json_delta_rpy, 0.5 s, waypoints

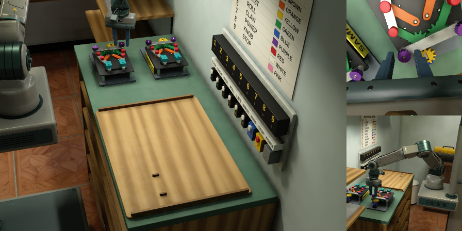R 476 325 85, 0 0 -100, -92 38 0, 36. Base. Camera 127 -1375 1038, 26 76 -60, 95 -30 3

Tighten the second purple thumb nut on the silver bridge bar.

{"arm": {"position": {"x": -0.2, "y": -1.1, "z": 0.4}, "rotation": {"roll": -0.1, "pitch": 0.0, "yaw": 14.3}, "grip": 0.28}, "base": {"forward": 0.0, "left": 0.2, "turn_left": 0.0}}
